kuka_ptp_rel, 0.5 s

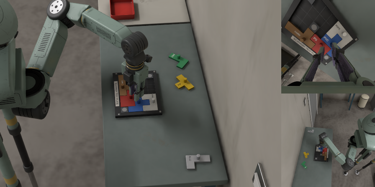R joints -69 113 69 118 60 96 -95, 605 17 967, 0 0 -100, 64 -77 0, 22. Torso joints 590. Base. Camera 426 -1115 2262, 11 65 -75, 98 -17 0

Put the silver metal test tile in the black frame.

PTP_REL {A1 22.31, A2 -0.18, A3 6.50, A4 -14.03, A5 3.77, A6 1.05, A7 -5.65}
GRIP(31.9)
